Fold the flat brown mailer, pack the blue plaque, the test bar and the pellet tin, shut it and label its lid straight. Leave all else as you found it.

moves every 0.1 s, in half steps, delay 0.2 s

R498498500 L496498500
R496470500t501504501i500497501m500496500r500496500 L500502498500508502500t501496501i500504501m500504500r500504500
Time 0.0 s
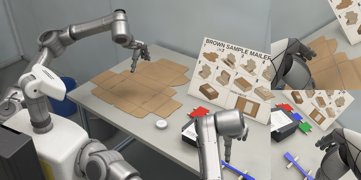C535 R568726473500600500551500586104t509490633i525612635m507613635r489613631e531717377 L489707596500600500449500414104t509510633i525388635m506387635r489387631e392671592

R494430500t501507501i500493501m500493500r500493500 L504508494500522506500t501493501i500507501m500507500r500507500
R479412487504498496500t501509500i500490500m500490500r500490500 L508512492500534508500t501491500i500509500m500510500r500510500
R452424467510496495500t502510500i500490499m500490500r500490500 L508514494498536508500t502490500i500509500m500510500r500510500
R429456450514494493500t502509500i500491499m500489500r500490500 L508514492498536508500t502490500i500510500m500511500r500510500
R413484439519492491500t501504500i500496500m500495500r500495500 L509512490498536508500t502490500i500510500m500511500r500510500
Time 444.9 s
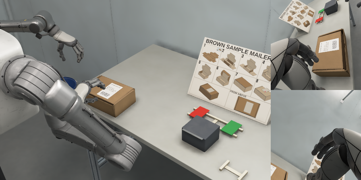C535 R441715555554558561538418544044t514521634i525581636m507581635r489581632e473714460 L402709624500600500401500516066t512490634i525408635m507407635r489407632e290657619

R503488482t499493500i500507500m500507500r500507500 Lt498511500i500489500m500489500r500490500
R503492488t498490500i500510500m500510500r500510500 Lt499509499i500494501m500490500r500491500
Rt498490500i500511500m500510500r500511500 Lr500493500
Rt498490500i500510500m500510500r500510500 Li500497499
Rt498489500i499510500m500511500r500510500 Lt500501500
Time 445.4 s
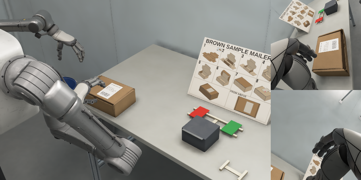C535 R441712551554558561538418544060t512513634i525589636m507589635r489590632e472714456 L401709624500600500401500516101t509508634i525390635m507390635r488390632e290657619

Rt498489500i499510500m500511500r500510500
Rt498489500i500510500m500511500r500510500
Rt499491499i500506500m500509500r500509500 Li500496499
Ri500505499r500506500
hold
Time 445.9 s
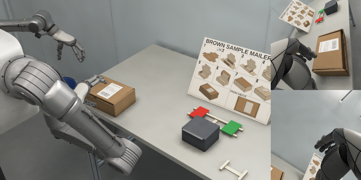C535 R441712551554558561538418544096t509495634i525607636m507607636r488607632e473714456 L401709624500600500401500516104t509510633i525392636m507388635r488387632e290657619

hold
hold
hold
hold
hold
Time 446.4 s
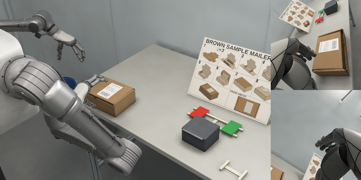C535 R441712551554558561538418544104t509490633i525612635m507612636r488613632e472714456 L401709624500600500401500516104t509510633i525388635m507388635r488387632e290657619

hold
hold
hold
hold
hold
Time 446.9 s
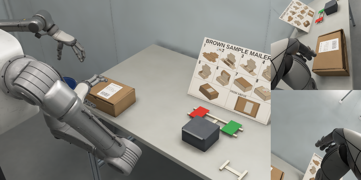C535 R441712551554558561538418544104t509490633i525612635m507612636r488613632e472714456 L401709624500600500401500516104t509510633i525388635m507388635r488387632e290657619

done
